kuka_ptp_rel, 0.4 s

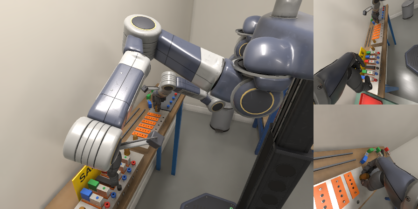R joints 2 21 -37 100 -27 -112 76, 453 -135 37, 0 -1 -100, 60 -80 1, 13, tips 13 32 124, 24 60 125, 6 60 126, -10 42 56, -22 41 51. L joints 5 107 105 97 -89 -107 -152, 368 397 177, 0 0 -100, -58 82 0, 18, tips 17 -23 106, 17 -70 107, 6 -44 74, -10 -40 66, -21 -39 60. Torso joints 674. Base. Camera 156 661 581, 30 -80 -52, -93 -36 2

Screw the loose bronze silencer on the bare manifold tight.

R: PTP_REL {A1 0.76, A2 -0.68, A3 -0.12, A4 0.89, A5 0.31, A6 1.54, A7 -2.18}
R: GRIP(0.1)
R: SET_index({index_x 0.2, index_y -2.1, index_z -0.6})
R: SET_middle({middle_x 0.2, middle_y -1.0, middle_z 0.3})
L: PTP_REL {A1 0.02, A2 -0.07, A3 0.08, A4 -0.19, A5 0.08, A6 0.07, A7 0.17}
L: GRIP(18.5)
